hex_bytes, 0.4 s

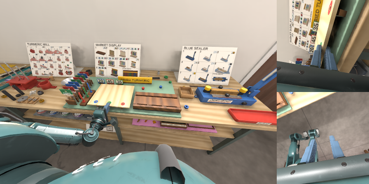R 409 157 153, 0 100 0, 97 0 -24, 35. L -191 453 375, 11 15 98, -1 99 -15, 10. Base. Head 14 42. Camera 489, 0 67 74, 100 0 0

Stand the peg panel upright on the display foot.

800800800800800800AFB80C6267C874E80180BFFF800800800800800
